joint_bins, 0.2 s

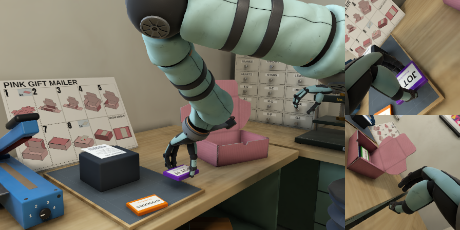R joints 99 94 -107 118 -19 3 103, 525 -249 960, 38 22 -90, 58 70 42, 36, tips 13 15 105, 18 63 106, 4 63 105. L joints 97 92 -116 134 50 -66 123, 433 328 855, 0 0 -100, -96 -29 0, 50, tips 13 -9 105, 18 -71 105, 3 -71 105. Torso joints 206. Base. Camera -162 688 1118, 86 -48 -17, -49 -87 1

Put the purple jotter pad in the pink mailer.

128 128 128 128 128 128 128 113 128 128 128 128 128 128 128 128 128 137 115 135 126 147 119 126 109 128 128 128 128 128 128 128 128 128 128 128 128 128
